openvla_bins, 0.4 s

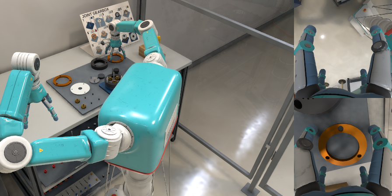R -215 -293 1977, -6 77 64, 35 -58 73, 126, tips 0 -70 123, 69 0 123, 0 70 123, -70 0 123. L -397 54 1057, -6 77 64, 33 -59 74, 126, tips 0 73 123, 73 0 123, 0 -73 123, -73 0 123. Base. Camera 1947, 6 -77 -64

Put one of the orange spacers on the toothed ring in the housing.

127 137 134 128 127 127 255 128 128 128 128 128 128 128 128 128 128 128 128 128 128 128 128 128 128 255 128 128 128 128 128 128 128 128 128 128 128 128 128 128 128
